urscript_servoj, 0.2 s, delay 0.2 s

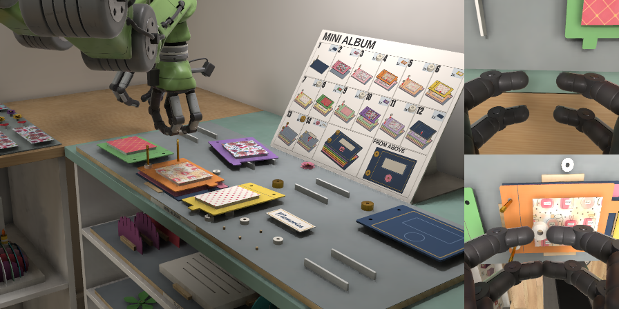R joints -46 0 52 47 136 125 -88, 406 131 901, 0 -1 -100, -1 -100 1, 10, tips 18 -14 131, 18 12 131, -18 7 130, -18 -5 130. L joints 29 3 42 56 45 -126 15, 485 422 887, 0 0 -100, -100 1 0, 23, tips 18 20 131, 18 -19 131, -18 -19 131, -18 20 131. Torso joints 792. Base. Camera -225 -936 1277, 55 77 -32, 81 -58 1
servoj([-0.7948, 0.0083, 0.9108, 0.8238, 2.3662, 2.1856, -1.5308]) # right
rq_move(235) # right
set_thumb([0.018, -0.014, 0.131]) # right
set_index([0.018, 0.012, 0.131]) # right
set_middle([-0.018, 0.007, 0.130]) # right
set_ring([-0.018, -0.005, 0.130]) # right
servoj([0.5053, 0.0564, 0.7274, 0.9835, 0.7769, -2.2016, 0.2577]) # left
rq_move(208) # left
set_thumb([0.018, 0.020, 0.131]) # left
set_index([0.018, -0.019, 0.131]) # left
set_middle([-0.018, -0.019, 0.131]) # left
set_ring([-0.018, 0.020, 0.131]) # left
set_torso([0.792])
set_base([0.000, 0.000, 0.0000])

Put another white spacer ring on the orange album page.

servoj([-0.8404, 0.1667, 0.7999, 0.7459, 2.4121, 2.1185, -1.4437]) # right
rq_move(255) # right
set_thumb([0.018, -0.008, 0.128]) # right
set_index([0.018, 0.004, 0.128]) # right
set_middle([-0.018, 0.002, 0.128]) # right
set_ring([-0.018, -0.001, 0.128]) # right
servoj([0.5039, 0.0529, 0.7309, 0.9855, 0.7790, -2.2050, 0.2611]) # left
set_base([0.000, 0.000, 0.0001])
